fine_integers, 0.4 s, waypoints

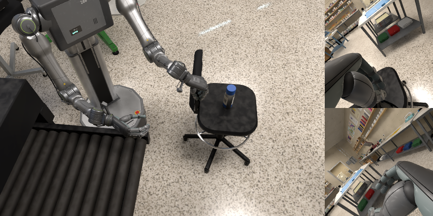R 758 -49 1048, 29 94 -17, 96 -29 0, 44, tips 18 25 148, 25 87 149, 5 87 149, -15 88 145, -33 90 130. L 782 296 974, 2 3 -100, -62 -78 -4, 3, tips 18 -46 148, 25 -67 150, 5 -66 149, -14 -60 142, -31 -64 129. Camera 1396 -334 2145, -48 30 -82, 61 79 -7
75794,-4862,104845,-15716,-11634,-13178,4424,1799,2467,14802,2464,8680,14877,490,8663,14895,-1500,8781,14478,-3258,8995,13002,78164,29634,97447,-29345,10218,-148,270,1776,-4574,14794,2495,-6663,14988,510,-6584,14889,-1393,-6048,14240,-3115,-6433,12856

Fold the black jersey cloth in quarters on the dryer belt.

75833,-4741,104793,-15707,-11641,-13165,4434,1809,2513,14804,2460,8687,14874,486,8641,14899,-1502,8768,14479,-3250,8978,13002,76982,30594,98708,-29368,10128,-101,1135,1774,-4137,14789,2496,-6927,14938,508,-7016,14903,-1482,-7063,14448,-3261,-7356,13008
